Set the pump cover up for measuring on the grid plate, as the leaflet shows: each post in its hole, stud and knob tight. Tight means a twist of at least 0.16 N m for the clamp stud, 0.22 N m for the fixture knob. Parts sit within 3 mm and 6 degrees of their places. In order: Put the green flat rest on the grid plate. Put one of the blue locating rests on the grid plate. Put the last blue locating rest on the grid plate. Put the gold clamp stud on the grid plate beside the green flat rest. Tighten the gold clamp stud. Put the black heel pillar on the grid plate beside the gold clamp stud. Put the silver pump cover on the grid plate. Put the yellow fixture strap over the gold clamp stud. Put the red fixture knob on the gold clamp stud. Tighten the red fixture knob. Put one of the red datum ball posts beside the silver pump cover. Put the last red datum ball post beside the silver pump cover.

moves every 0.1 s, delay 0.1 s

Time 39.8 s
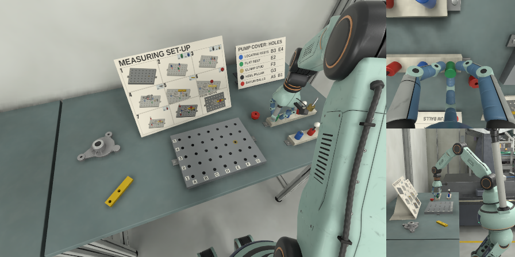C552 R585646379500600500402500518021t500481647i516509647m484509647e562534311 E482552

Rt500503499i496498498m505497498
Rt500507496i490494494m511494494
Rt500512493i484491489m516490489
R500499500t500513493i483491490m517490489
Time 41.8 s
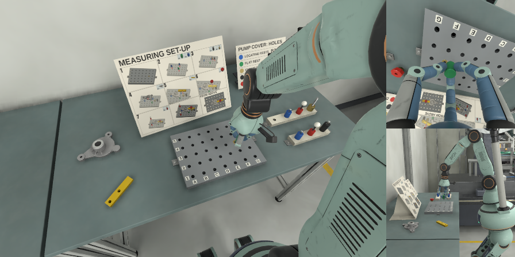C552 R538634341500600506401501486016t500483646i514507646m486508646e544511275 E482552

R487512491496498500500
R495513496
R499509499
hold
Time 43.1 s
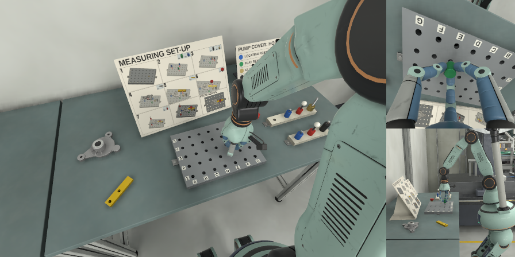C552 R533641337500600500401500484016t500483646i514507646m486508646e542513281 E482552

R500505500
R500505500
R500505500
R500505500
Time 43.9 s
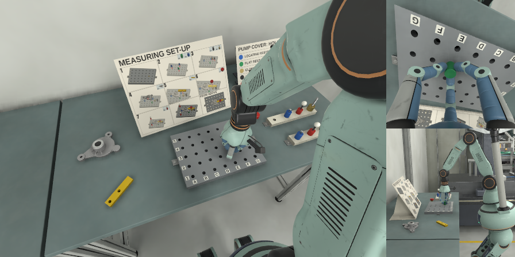C552 R533645337500600500401500484016t500483646i514508646m486508647e541515284 E482552

hold
Rt500506497i492496496m508495496
Rt500499500i499500500m501500500
Rt500498500i502501500m498501500
Rt500496500i504502500m497502500
Rt500491500i509505500m492505500
Rm492505500
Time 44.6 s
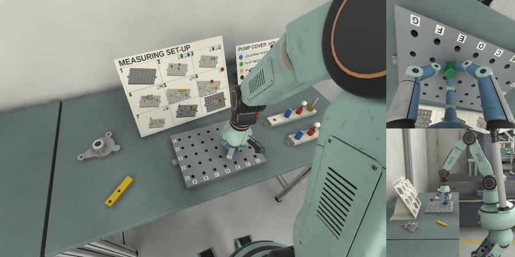C552 R533645337500600500401500484023t500480646i516509646m483509647e541515284 E482552

Rt500495500m494503500
Ri502501500m498501500
hold
hold
R500495500
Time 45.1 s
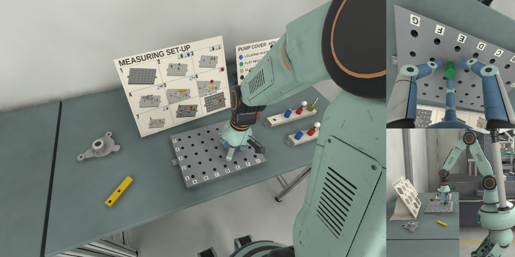C552 R533645337500600500401500484037t500473646i523513647m477513647e541515284 E482552

R500487500
R506481501501501500500
R516477504503503500500
R529479507506506500500
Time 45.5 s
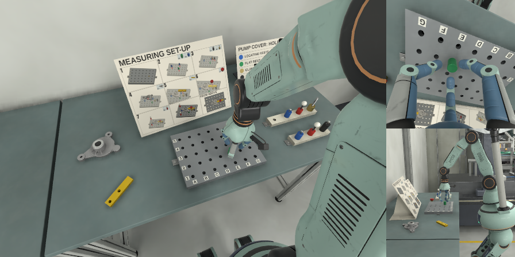C552 R535639338500600502401500485037t500473646i523513647m477513647e542513280 E482552

R542484510512509500500
R551489512515511500500
R555492512515513499500
R556495514511514498500
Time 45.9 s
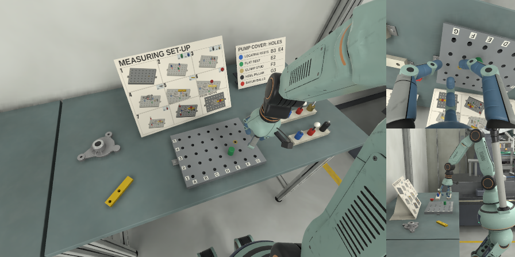C552 R554633343500598519400500499037t500473646i523513647m477513647e546510271 E482552

R557497515503514498500
R557499516495514500500
R556501516488513502500
R554503516485512504500
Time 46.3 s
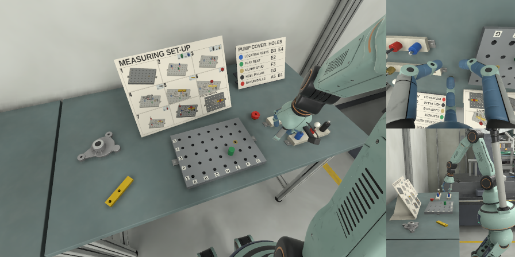C552 R579631350504598519402500520037t500473646i523513647m477513647e551511276 E482552

R550505515486511504500
R540510512490508503500
R528517508495505501500
R516522504498503500500
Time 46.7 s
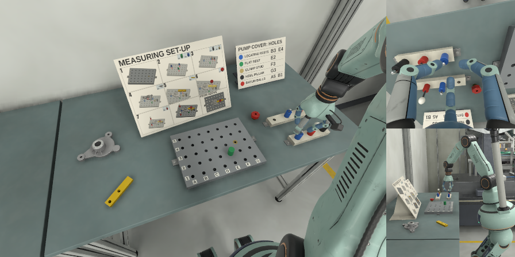C552 R598634355500600501406499533037t500473646i523513647m477513647e563520293 E482552

R506524501
R501521501
R499516500
R499510499
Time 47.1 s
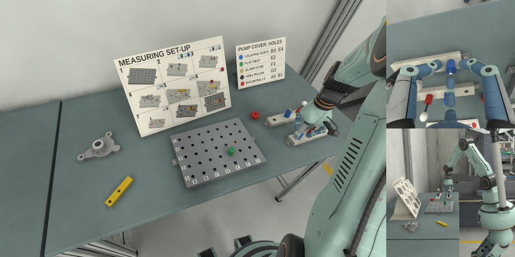C552 R601644356500600500406500535037t500473646i523513647m477513647e567525299 E482552

hold
hold
hold
Rt500504500i495498500m505497500
hold
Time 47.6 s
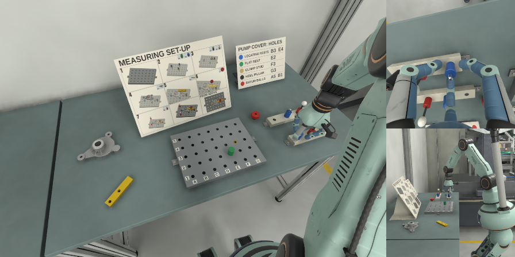C552 R601646356500600500406500535037t500473646i523513647m477513647e568525300 E482552

Rt500504500i495498500m505497500
Rt500504501i495497500m505497500
Rt500504501i496497500m505497500
Rt500505500i495497500m505497500
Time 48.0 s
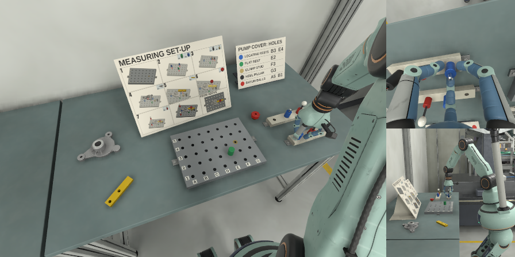C552 R601646356500600500406500535024t500479647i517510647m483510647e568525300 E482552

Rt500506500i495497500m506497500
Rt500506499i499500499m501500499
Rt500503498i495497497m506497497
Rt500508496i489493494m512493493
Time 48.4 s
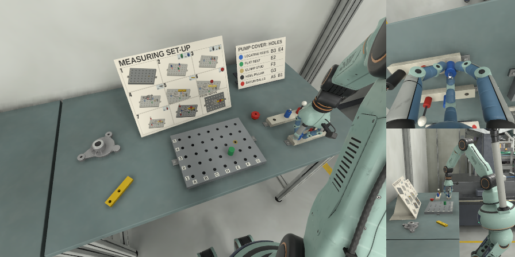C552 R601646356500600500406500535019t500483648i515509647m485509648e568525300 E482552

Rt500512493i483489490m518489489
Ri482490490
R501495500t500513494i483491490
R501486500
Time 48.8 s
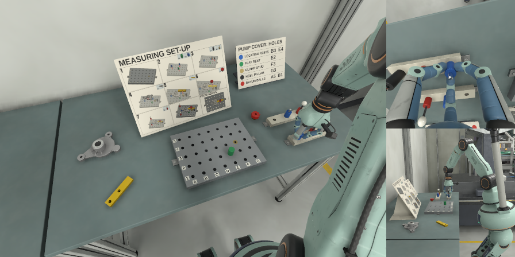C552 R601646356500600500406500535016t500483646i514508646m487508646e568525300 E482552

R493480500501499499500
R479480500504496498500
R464482500509493496500
R451486499516491495500
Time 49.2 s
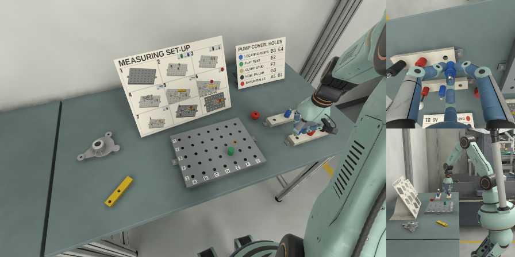C552 R595638356502600505405501531016t500483646i514508646m487508646e563521295 E482552

R444491498520489494500
R441494497520488495500
R441496499514487498500
R440498501504486500500
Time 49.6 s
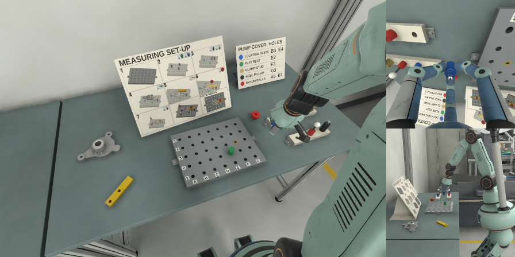C552 R571634356507594533401502515016t500483646i514508646m486508646e551512280 E482552

R440499502493486502500
R442500503484487502500
R447502503480488501500
R454504503481490501500
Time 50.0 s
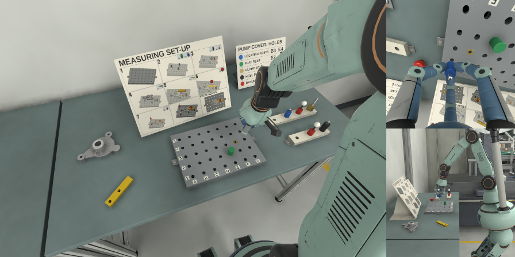C552 R545634356501598521400502495016t500483646i514508646m486508646e546512279 E482552

R460505503485493500500
R466507502490494500500
R476510501494496500500
R488514500
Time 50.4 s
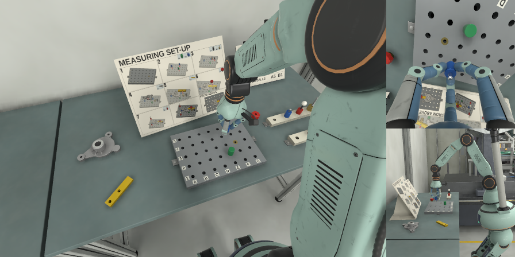C552 R529636356500600501401501484016t500483646i514508646m486508646e541517289 E482552

R496512500499499501500
hold
R500501500
hold
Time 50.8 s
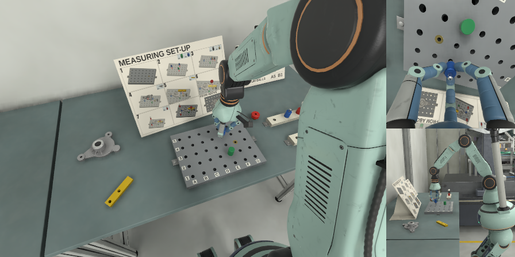C552 R527640356500600500401500483016t500483646i514508646m486508646e539519293 E482552

hold
R500501501
R500503501500500499500
R500505500
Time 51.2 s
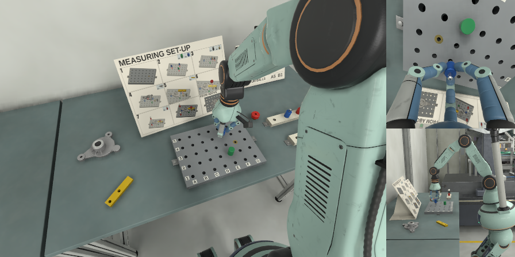C552 R527640356500600500401500483016t500483646i514508646m486508646e539519293 E482552

R500505500
R500505500
R500505500
R500505500
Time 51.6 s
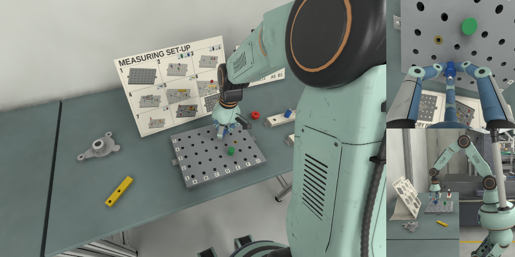C552 R527643356501600500401501483016t500483646i514508646m486508646e538520294 E482552

R500505500
R500505500
R500505500
R500504500
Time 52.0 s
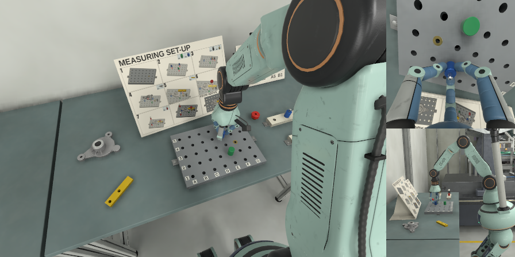C552 R527645356501600500401501483016t500483646i514508646m486508646e538521296 E482552

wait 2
Rt500507497i492495496m509496496
Rt500500499i499500500m501500500
Rt500498500i502501500m498501500
Rt500496500i503502500m496502500
Rt500491500i508504499m491505499
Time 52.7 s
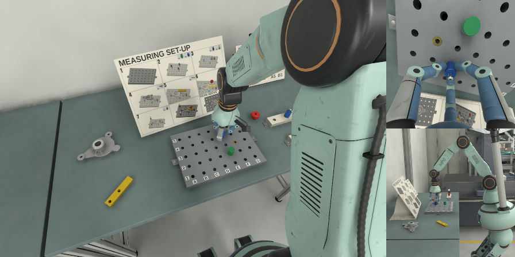C552 R527645357501600500401501483020t500481646i515509647m485509647e538522296 E482552

Rt500491500i508504500m491505500
Rt500495500i506503500m494503500
Rm498501500
hold
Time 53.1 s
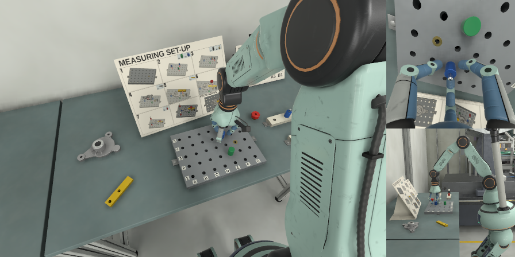C552 R527646356501600500401501483037t500473646i522513646m477513647e538522296 E482552

hold
R500495500
R500487500
R503479501500501500500
R508474503501502500500
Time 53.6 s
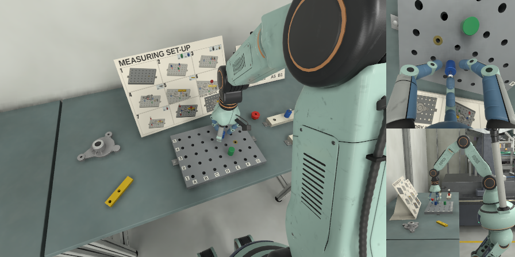C552 R527643356501600500401501483037t500473646i523513646m477513646e538521295 E482552

R519476507505503500500
R535482512511506501500
R547489515516509502500
R551493517521510502500
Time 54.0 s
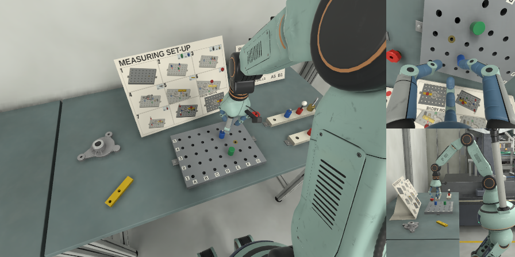C552 R536633360500600508401501489037t500473646i523513646m477513646e542516288 E482552

R552496518520511500500
R554497519515513499500
R554499520506513499500
R554500521496513500500
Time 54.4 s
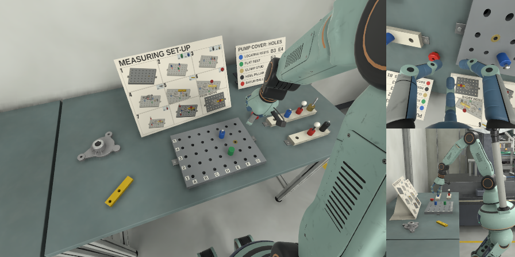C552 R558631369501594534400499506037t500473646i523513646m477513646e548514284 E482552

R553501522488513502500
R552503522482511504500
R550505521481510504500
R545506519484509504500
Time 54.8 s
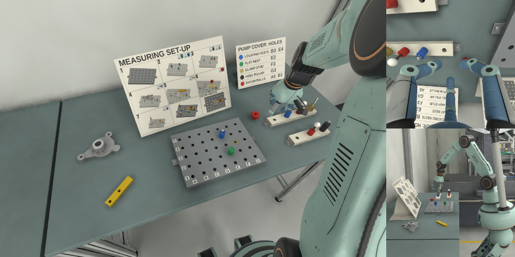C552 R581631378503598519403499524037t500473646i523513646m477513646e557522297 E482552

R536510515489506503500
R525517510494504501500
R513522505498502500500
R505523502500501500500
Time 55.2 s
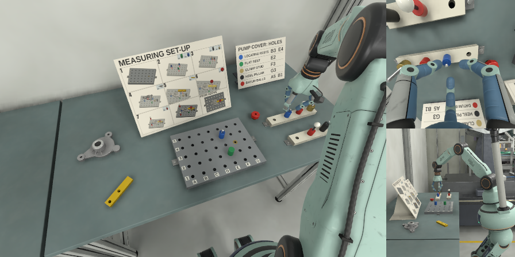C552 R597636384500600500406500534037t500473646i523513646m477513646e567535312 E482552

R501520500
R500516500
R499510500
hold
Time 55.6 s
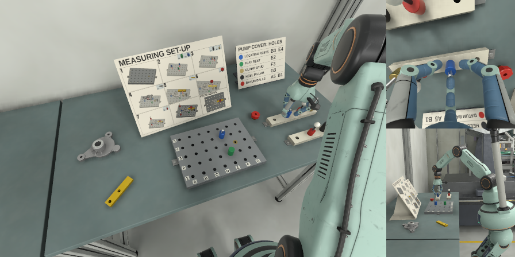C552 R599645384500600500406500535037t500473646i523513646m477513646e569540315 E482552

hold
hold
Rt500505500i496498500m504498500
hold
Rt500505500m504498500
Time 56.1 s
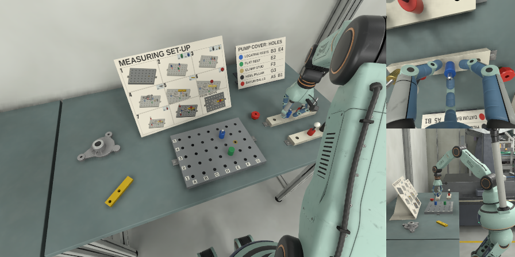C552 R599646384500600500406500535036t500474646i523513646m477513646e569540315 E482552

Rt500505500i496498500m504498500
Rt500505500i496498500m504498500
Rt500505500i496498500m504498500
Rt500505500i496498500m504498500
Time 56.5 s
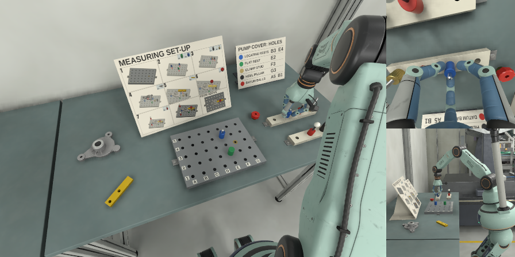C552 R599646384500600500406500535024t500481647i518511646m482510646e569540315 E482552

Rt500499500i496498500m504498500
Rt500499500i496497500m499500500
Rt500504498i497498498m504497498
Rt500510496i491495495m510494495
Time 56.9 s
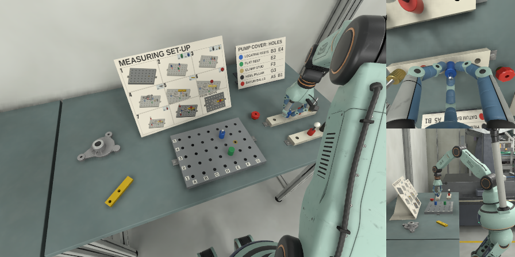C552 R599646384500600500406500535020t500482647i515509647m484509647e569540315 E482552

Rt500512495i489494493m513493493
R500495500t500510496
R500486500
R496478498501499499500
